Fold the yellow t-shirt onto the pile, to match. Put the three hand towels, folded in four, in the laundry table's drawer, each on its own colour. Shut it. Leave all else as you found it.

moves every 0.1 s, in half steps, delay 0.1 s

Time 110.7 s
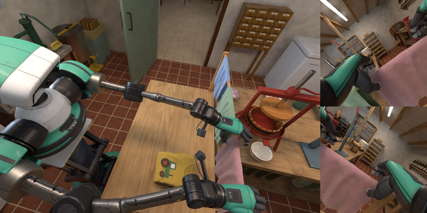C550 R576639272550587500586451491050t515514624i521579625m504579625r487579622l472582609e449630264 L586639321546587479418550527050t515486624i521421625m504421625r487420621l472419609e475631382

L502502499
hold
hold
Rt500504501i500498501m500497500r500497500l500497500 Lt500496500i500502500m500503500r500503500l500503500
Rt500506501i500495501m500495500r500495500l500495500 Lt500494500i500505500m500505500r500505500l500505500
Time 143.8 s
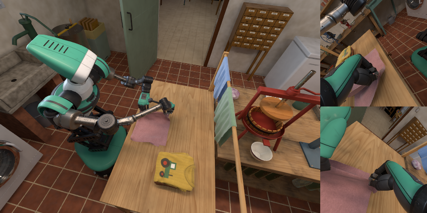C550 R519711414498600496533504594000t516539626i522551626m502547626r487547622l472549610e440669358 L476711419500600496520504598000t512459624i522451625m503455624r487454622l473451609e444715497

R498490481
L498498497500500500500
hold
hold
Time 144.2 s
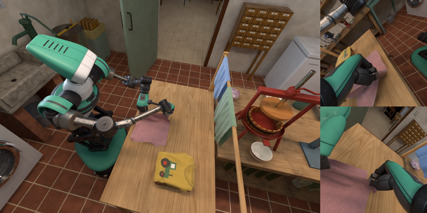C550 R519709411498600498532503595000t516539626i522551626m502547626r487547622l472549610e439669354 L476709416500600498519502598000t512459624i522451625m503455624r487454622l473451609e447712495

R504510517505510496500 L502512519496500501500
R507522535509520495500 L507524538491500502500
R508530542507516497500 L509534547490498503500
R507532541 L509534544491498502500
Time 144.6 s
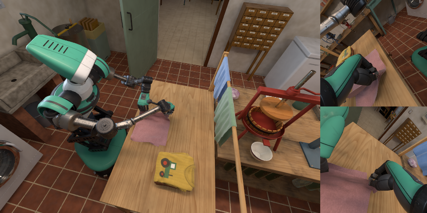C550 R520712414500600501538500592000t516539626i522551626m502547626r487547621l472549610e439671353 L476711419500600495519505598000t512459624i522451625m503455624r487454622l473451609e445714498

R506534536 L507536538494498502500
R504536530 L505536532494500502500
R503536526 L506536526494500502500
R503536520502502499500 L505536522
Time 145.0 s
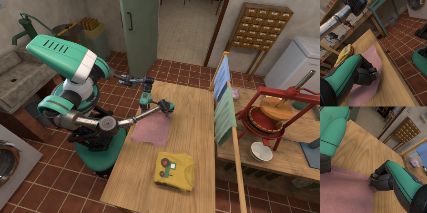C550 R521719422500600502540498591000t516539626i522551626m502547626r487547621l472549610e440674358 L478719427499599490518510598000t512459624i522451625m503455624r487454622l473451609e438717505

R502542519502504499500 L505542519503496500500
R502544516499506498500 L502546516507492499500
R500530510499506498500 L500532510
R500512503 L501512504
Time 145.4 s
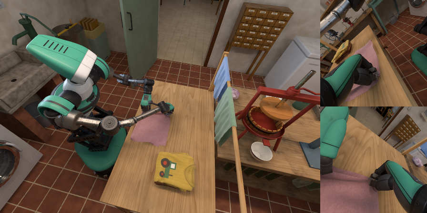C550 R522728426501600502543498590000t516539626i522551626m502547626r487547621l472549610e440678362 L479728431498600491515509598000t512459624i522451625m503455624r487454622l473451609e433719509

L500500500
hold
hold
hold
R500498503500502500500t503533485i497483493m502493496r500502500l500501500e501492502 L500500503502498499500t506474487i497516492m502505497r500498500l499498500
